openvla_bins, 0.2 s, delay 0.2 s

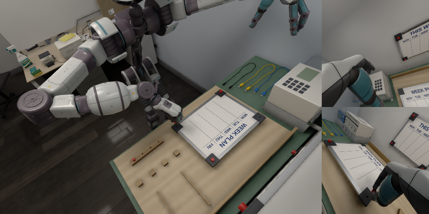R 78 75 943, 20 64 74, 86 25 -45, 1, tips 22 44 152, 25 73 155, 9 56 79. L 416 -299 642, 17 63 75, -77 -39 50, 119, tips 22 14 152, 30 -130 154, 6 -130 154. Base. Camera 891, -18 -63 -76

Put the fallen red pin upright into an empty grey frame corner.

129 131 132 129 128 127 0 128 128 128 128 128 128 128 128 128 128 128 128 128 128 128 255 128 128 128 128 128 128 128 128 128 128 128 128
